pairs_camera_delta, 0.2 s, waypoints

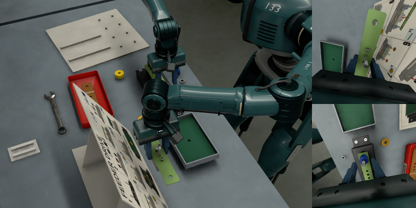R 35 -68 1542, 3 72 69, -93 27 -25, 42. L 2 128 1271, 2 72 70, -93 27 -26, 36. Base. Camera 1128, -2 -72 -69

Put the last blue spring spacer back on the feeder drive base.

R: position x=+2 y=-27 z=-9 rotation rx=+0.0 ry=+0.0 rz=-0.1 | L: position x=+0 y=-1 z=-1 rotation rx=-0.1 ry=+0.0 rz=+0.0 grip=-10 | base forward=+0 left=+0 turn_left=+0.0
